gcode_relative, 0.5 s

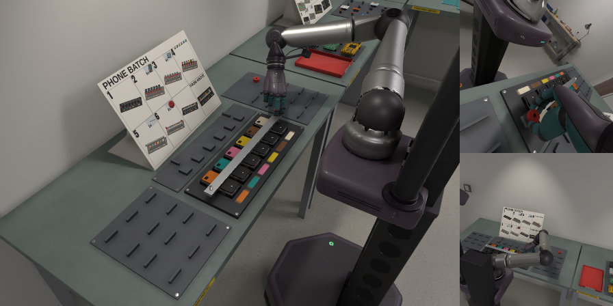R 385 -120 49, 0 1 -100, -50 87 1, 20, tips 14 28 124, 25 62 126, 6 63 125, -10 43 56, -22 42 51. Camera 5 819 737, 39 -64 -67, -85 -52 0

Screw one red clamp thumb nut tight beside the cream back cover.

G91 G1 X-0.9 Y0.9 Z-1.7 A0.0 B0.0 C0.0 S3.8
M100 (thumb) 2.6 12.2 -7.0
M100 (index) -1.1 -7.7 -3.4
M100 (middle) -0.3 -5.7 -2.6
